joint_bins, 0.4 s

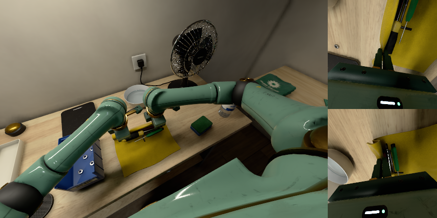R joints 64 36 -82 110 83 -102 15, 443 -136 50, 24 0 -97, -97 -1 -24, 4. L joints 50 9 -64 97 80 -128 23, 443 7 58, 23 0 -97, -97 -1 -23, 5. Torso joints 403. Base. Head -25 50. Camera 115 -33 555, 58 -27 -77, -42 -91 0

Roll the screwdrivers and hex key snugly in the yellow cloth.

121 135 123 152 101 125 148 0 122 133 118 152 110 124 144 0 128 128 128 128 128 128
